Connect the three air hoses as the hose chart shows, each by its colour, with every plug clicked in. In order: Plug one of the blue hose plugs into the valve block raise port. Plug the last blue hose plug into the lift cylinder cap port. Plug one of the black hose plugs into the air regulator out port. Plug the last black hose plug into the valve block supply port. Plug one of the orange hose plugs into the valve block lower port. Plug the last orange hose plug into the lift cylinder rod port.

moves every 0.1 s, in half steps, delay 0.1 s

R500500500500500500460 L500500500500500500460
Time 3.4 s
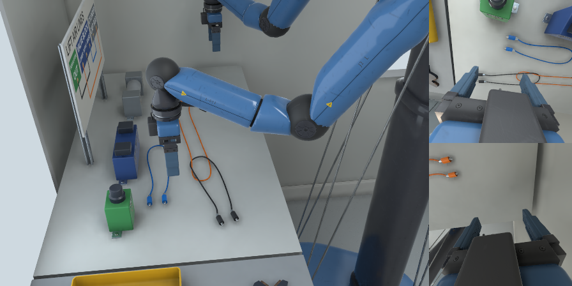C535 R496664645500600500486500599094e544619582 L470664467500600500486500599094e545622447

R497498493500500502460 L502500498500500500460
R493498481499502504460 L507498495500500502460
R486498459499504506500 L516498488499502506460
R475496436499506510500 L523498481499502510460
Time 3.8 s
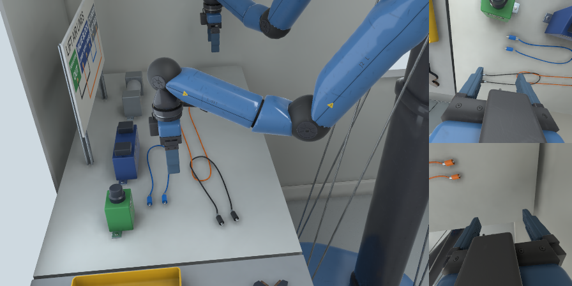C535 R494664640497600500488500599094e545621579 L471664466498600500487500599059e548623446

R468494412498508514500 L532496474498502514470
R465494394497508518500 L541494468498502516500
R466494386499508520460 L548494463499504518500
R471494382499510518460 L553494457499504522500
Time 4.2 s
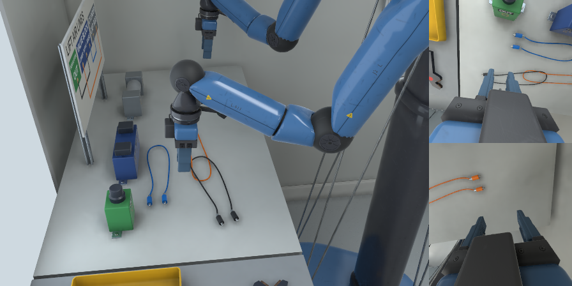C535 R487663619485599500494499600057e551628565 L480663459486599499489500599029e562630442

R479494382497510518473 L557494456496504524500
R485494381497510520500 L559494456496504524500
R493494382499510520500 L559494456496504524500
R501494381499508520500 L559492456498506524500
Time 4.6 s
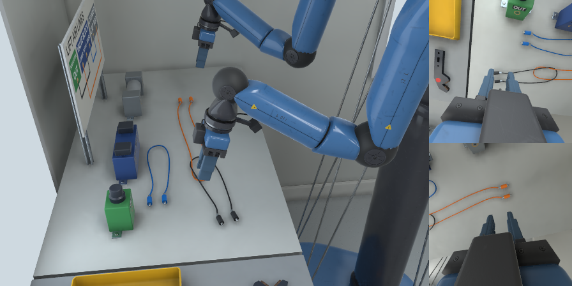C535 R483661592471596501502499600030e563633550 L492661449468595497492500600029e585634437

R511494382499508520500 L559492456498506524500
R519494384499510520500 L557492456498504524500
R527494387501510520500 L555492460499504522500
R534492390501510518500 L552492463499504520500
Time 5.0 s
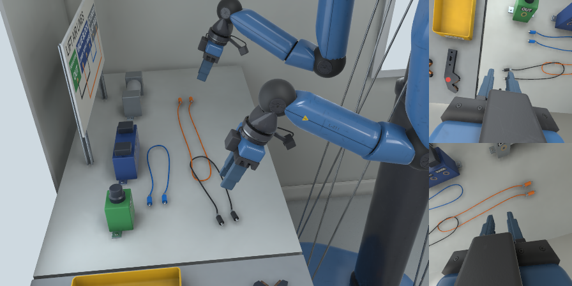C535 R487660567458591505509499600030e583633540 L505660440452588498496500600029e609632434

R542492393501508518500 L547492467499502520500
R545494398501508518500 L543494468499502518500
R548496410501508518500 L536494473500502514500
R546496422502506516500 L530494478498502512500
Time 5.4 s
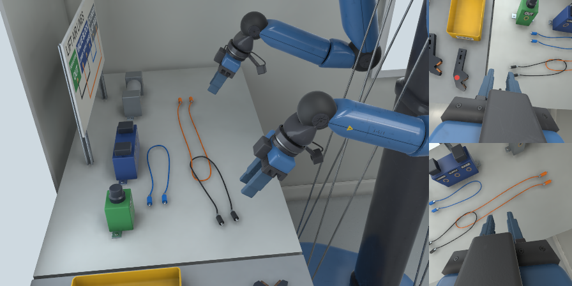C535 R497658545446584510516499599030e606628545 L515658433440580499498499600029e628625438

R540496437500506512500 L525496483499502510500
R530498450501504510500 L518498487499502508500
R521500465501502506500 L512498490499502506500
R513500478499502504500 L507500493501500504500
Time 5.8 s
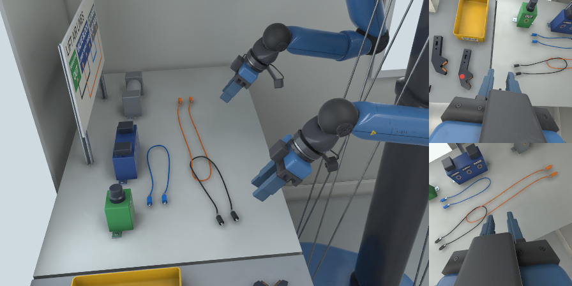C535 R505658533440579513520499598030e611624560 L519657430435576500500500600029e635621444

R506498489 L505500495
R503498494
hold
R500500500
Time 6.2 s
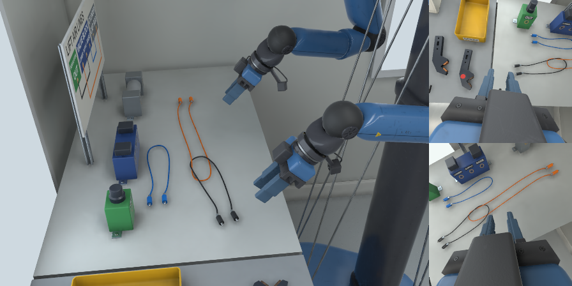C535 R506657532440579512520500598030e610624562 L520657429435576500500500600029e636620446

hold
B500498499
B501491497
B503482495
B505473493
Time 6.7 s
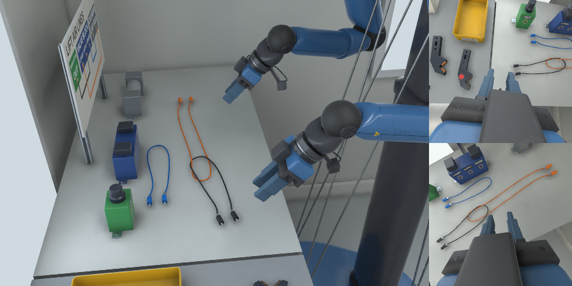C535 R505657535440579513521500598030e610624566 L518657433435576501501499600029e634620449

L497498510498500500500 B506466490
B507458487
B507452485
B508447485
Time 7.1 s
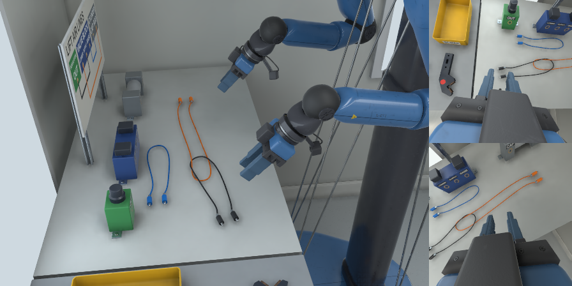C535 R501657557440579515525500597030e607624583 L510657454435576503504500600029e627620465

B509445484
B509442482
B509441482
B509441483
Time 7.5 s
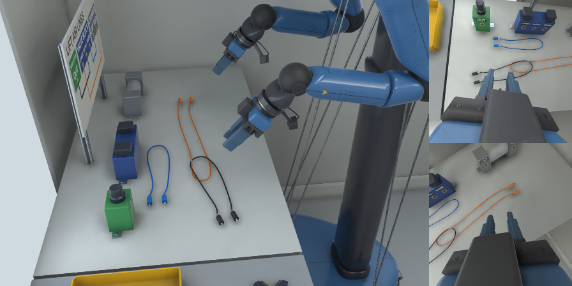C535 R498657587441579518530500595030e605624607 L502657483435576506509500600029e619620488

B509442483
B508445483
B508450485
B507456487
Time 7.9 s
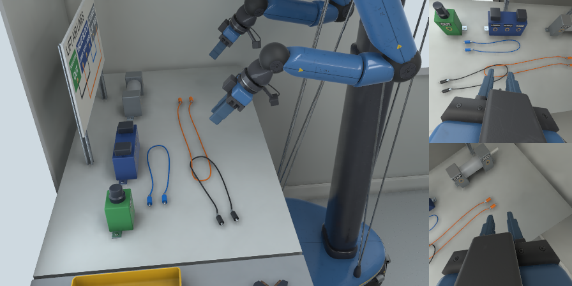C535 R496658616442579521535500594030e604624630 L494657513436576509514500599029e612620511

B506463489
B505470491
B504478493
B502486496
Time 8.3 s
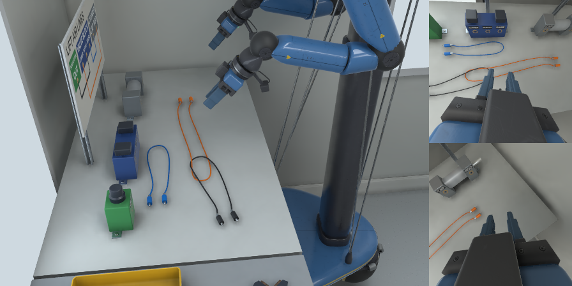C535 R495658632443579523537500593030e604624643 L491657529436576511517500599029e608620524

hold
hold
hold
hold
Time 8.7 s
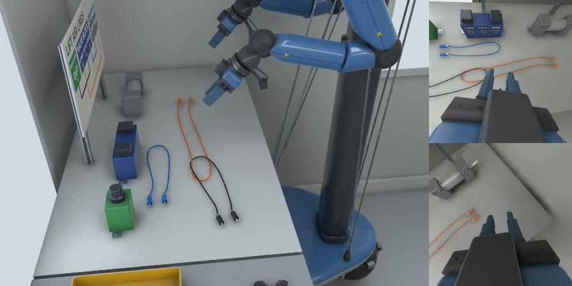C535 R496657633443579523537500593030e604624645 L491657530436576512517500598029e608620525

hold
hold
L493504493498496498500
L485510478499488494500
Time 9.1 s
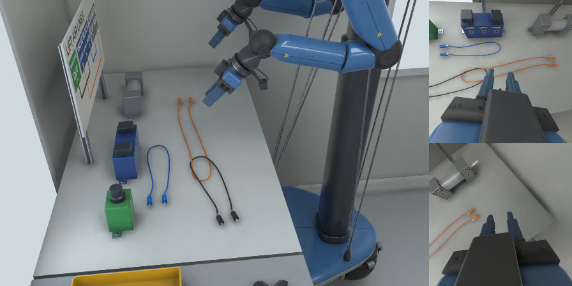C535 R495657633443579523538500593030e604624645 L490658529436576510516500599029e607621526

L472518455498474486500
L463526438499462478500
L454532427502446470500
L453534424505434466500
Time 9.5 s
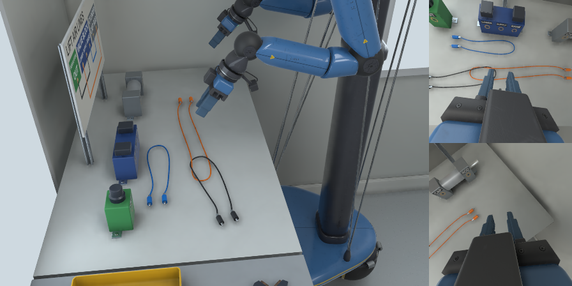C535 R496657633443579523537500593030e604624645 L483663517448586495488499599029e591629526

L452532426507428469500
L456530429510426471500
L458530431513424478500
L458528431515422482500
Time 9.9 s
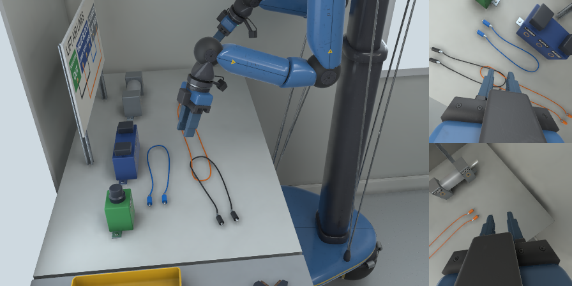C535 R495657633443579523537500593030e604624645 L473670501475595481437499578029e564634525

L455528433514422486500
L451528434511422492500
L449530432509424495500
L450530430507428497500
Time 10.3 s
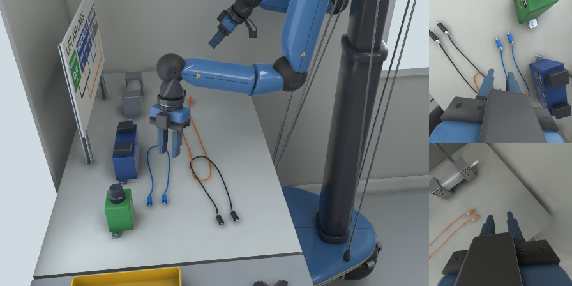C535 R495657633443579523537500593030e604624645 L462677486495598481404500529029e542632519

L453530434504438501500
L456532443502450502500
L466534457500464500500
L476534470500476500500
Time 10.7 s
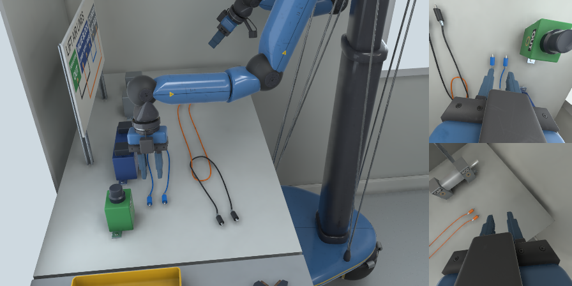C535 R495657633443579523537500593030e604624645 L453685473503599483401501490029e526626511

L488530484500488502500
L497520495
L500510500
hold
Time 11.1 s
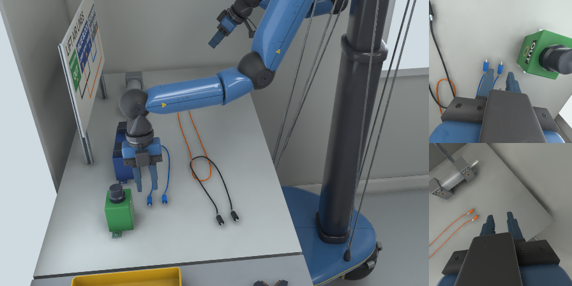C535 R495657633443579523537500593030e604624645 L452689471503599483401501484029e524625510

hold
hold
L498512502
L498526502
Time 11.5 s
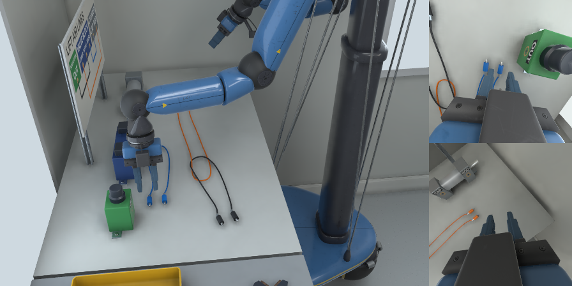C535 R495657633443579523537500593030e604624645 L451690471503599483401500485029e524625510

L499540504
L499546504
L500536502
L500522500498500502500
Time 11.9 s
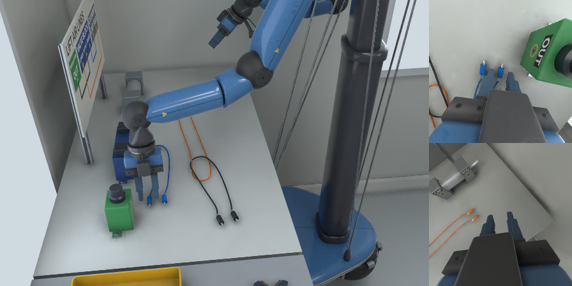C535 R495657633443579523537500593030e604624645 L451699472503599483401501485029e522624510

L500510500
hold
hold
L500500500500500500477
hold
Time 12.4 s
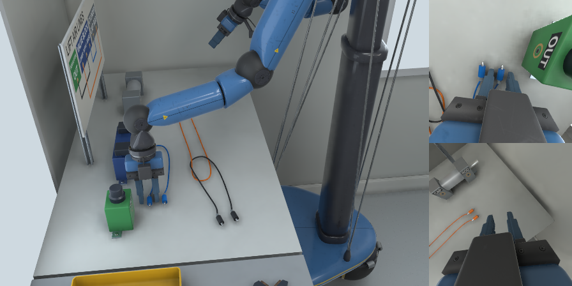C535 R495657633443579523537500593030e604624645 L451701472503598482401500485029e523624510

hold
L500498500
hold
hold
hold
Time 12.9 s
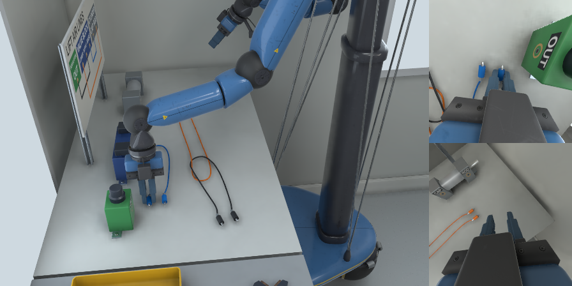C535 R495657633443579523537500593030e604624645 L451701472503598482401500485012e523624510

hold
L500486500
L499468504500502500500
L501448520500516500500
L502436543500532498500
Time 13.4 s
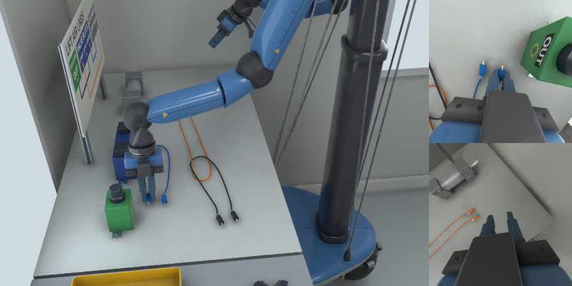C535 R495657633443579523538500593030e604624645 L451696473502598482401500487012e525626511

L500448569500552498500
L501470589500566498500
L502486597500576500500
L500494595502578500500
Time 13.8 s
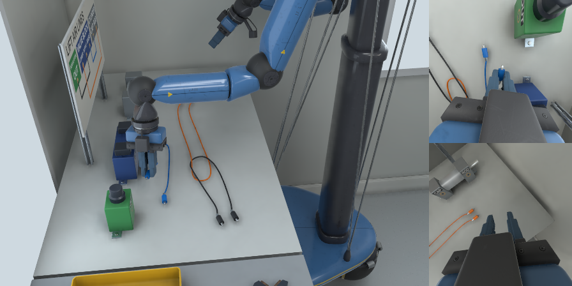C535 R495657633443579523538500593030e604624645 L451686489495598482404500529012e533629518

L498498593502580498500
L499498591500580500500
L500498593500580500500
L502500595502576500500
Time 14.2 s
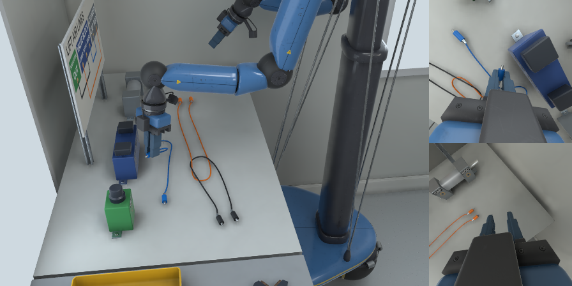C535 R495657633443579523538500593030e604624645 L451686509486598488438501578012e539631523

L496502592502568500500
L492508584500558500500
L480516564500542500500
L474524541502528500500
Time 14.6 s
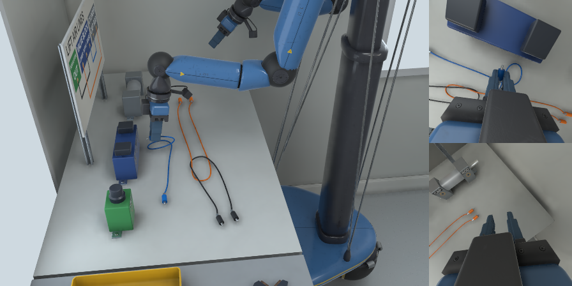C535 R495657633443579523538500593030e604624645 L450687528482598496482501598012e539631526

L477522519502514500500
L483514504
L492506499
hold
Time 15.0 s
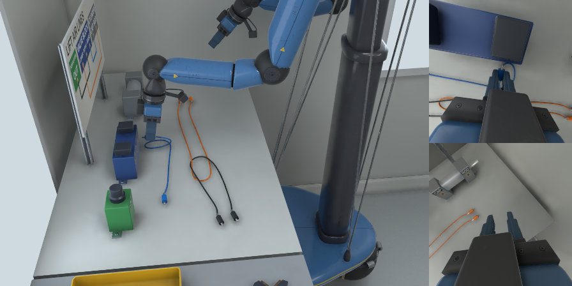C535 R495657633443579523537500593030e604624645 L445691532482598498491500600012e535630526

hold
hold
L496500497
L491500495
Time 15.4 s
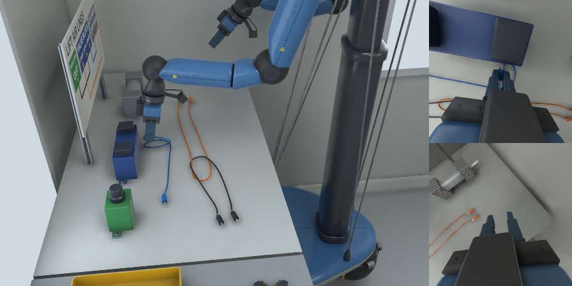C535 R495657633443579523537500593030e604624645 L445691532482598498491500600012e535630526

L482500495
L478500497
L478500499
L476500496
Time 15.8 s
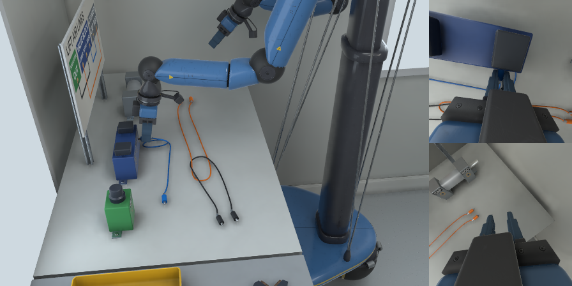C535 R496657633443579523537500593030e604624645 L442691531483599498491500600012e531629526

L476500496500500502500
L476500496
L476500496
hold
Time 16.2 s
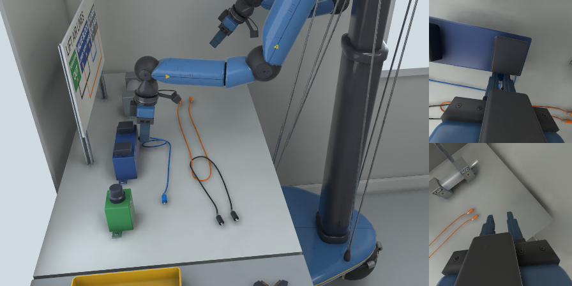C535 R496657633443579523537500593030e604624645 L440691531484599499491500600012e529628526

hold
hold
L486500498
L490500499
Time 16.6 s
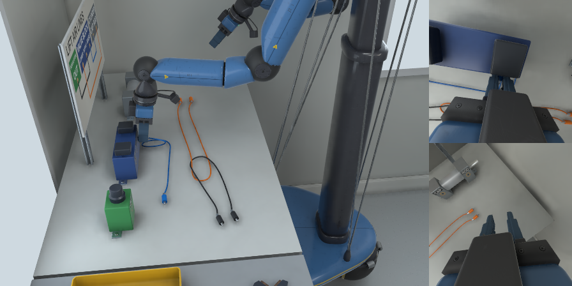C535 R496657633443579523537500593030e604624645 L440691531484599499491500600012e529628526

L494500499
L500500500
L502500500
L502500500
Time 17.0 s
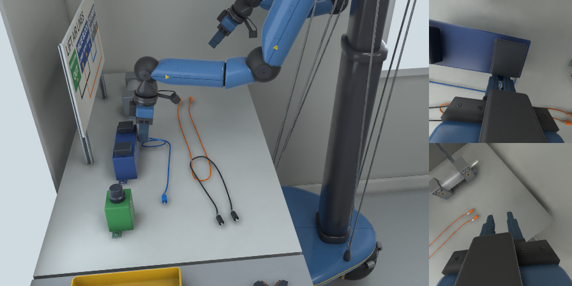C535 R495657633443579523538500593030e604624645 L440691531483598498491500600012e530629526

L504500501
hold
hold
L504500501500500498517
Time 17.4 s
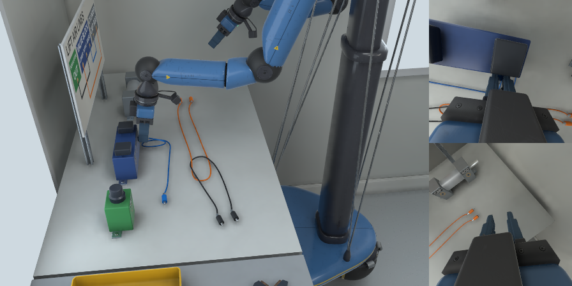C535 R495657633443579523538500593030e604624645 L440691531482598498491500600012e531629526

hold
hold
hold
hold
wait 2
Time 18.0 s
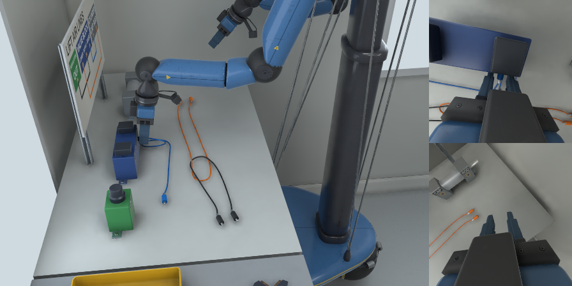C535 R495657633443579523537500593030e604624645 L441691531483598498491500600029e531629526

hold
hold
hold
L506488501
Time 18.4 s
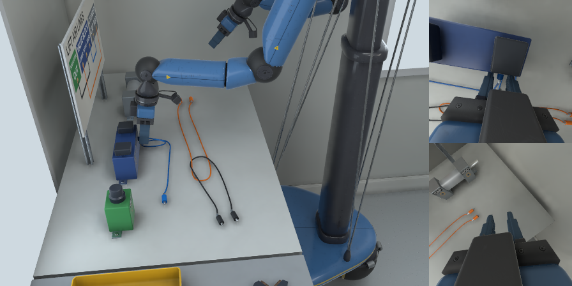C535 R495657633443579523537500593030e604624645 L441691531483599498491500600029e531629526

L512472498500498500500
L525456481500486500500
L536448459500468500500
L537462431500448500500
